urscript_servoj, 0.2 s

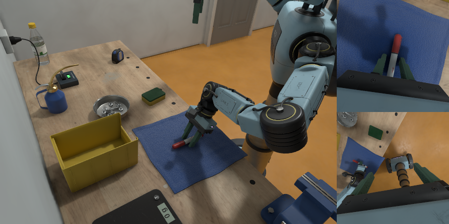R joints 126 1 -97 68 -54 98 -113, 418 48 1253, 0 0 -100, 0 -100 0, 110. L joints 77 73 -103 130 45 -80 111, 366 367 899, 31 29 -90, 70 -71 1, 36. Torso joints 320. Camera 330 1015 1582, 14 -75 -65, -97 -22 5
servoj([2.1960, 0.0108, -1.6961, 1.1841, -0.9481, 1.7035, -1.9661]) # right
rq_move(0) # right
servoj([1.3417, 1.2668, -1.8050, 2.2619, 0.7856, -1.4025, 1.9378]) # left
rq_move(171) # left
set_torso([0.320])

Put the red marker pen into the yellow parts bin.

servoj([1.3412, 1.2669, -1.8057, 2.2610, 0.7850, -1.4008, 1.9381]) # left
